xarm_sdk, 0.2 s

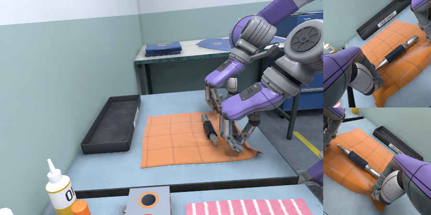R 427 -49 828, -1 5 -100, 99 14 0, 0, tips 12 36 123, 17 48 124, 4 47 124, -13 47 122. L 428 110 827, -1 -5 -100, -99 14 0, 0, tips 12 -43 121, 21 -45 124, 4 -47 124, -12 -47 122. Base. Camera 564 499 1096, 5 -91 -41, -100 -2 -9
right.set_servo_cartesian([426.8, -49.0, 828.2, 180.0, -2.7, 98.2])
right.set_gripper_position(0)
right.move_thumb(12.0, 35.9, 123.0)
right.move_index(17.4, 47.6, 124.4)
right.move_middle(4.0, 47.0, 124.3)
right.move_ring(-12.5, 46.7, 122.0)
left.set_servo_cartesian([428.1, 109.6, 827.4, 179.9, -2.8, -98.0])
left.set_gripper_position(0)
left.move_thumb(12.2, -43.2, 121.4)
left.move_index(20.7, -44.9, 123.7)
left.move_middle(4.4, -47.0, 123.5)
left.move_ring(-12.4, -47.4, 121.9)
base.move(0.0, 0.0, 0.0)

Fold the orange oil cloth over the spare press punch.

right.set_servo_cartesian([430.9, -48.8, 836.2, 180.0, -2.7, 98.2])
right.move_thumb(17.2, 52.2, 117.6)
right.move_index(19.9, 35.2, 119.4)
right.move_middle(4.4, 43.4, 122.4)
left.set_servo_cartesian([432.3, 109.8, 834.4, 179.9, -2.8, -98.0])
left.move_thumb(17.0, -52.5, 118.1)
left.move_index(19.6, -36.2, 120.2)
left.move_middle(4.6, -44.5, 122.2)
base.move(0.0, -0.1, 0.0)
